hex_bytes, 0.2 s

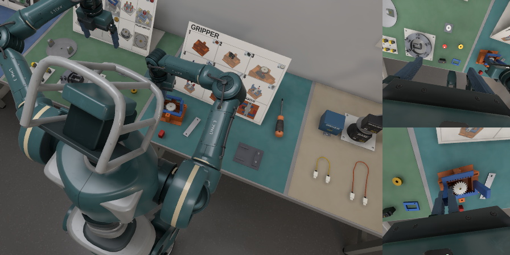R -78 946 669, 4 100 -1, 96 -4 -27, 9. L -293 758 779, 0 100 -1, 92 0 -39, 110. Base. Camera 1040, 4 87 48, 100 -4 0

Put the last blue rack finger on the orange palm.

7FF7FD836800800800FFF800800800800800800000800800800
